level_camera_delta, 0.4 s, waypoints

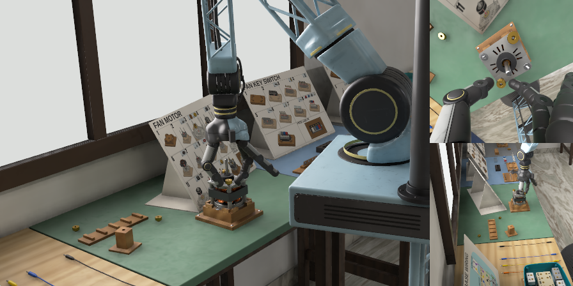R 6 590 1637, 0 100 0, 97 0 24, 30, tips 0 -28 176, 30 125 157, 0 25 178, -30 123 158. Base. Camera 1524, -2 29 96, 100 6 0

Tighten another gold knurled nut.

R500499501500443500499t500500500i500500500m500499500r500501499 B500500500
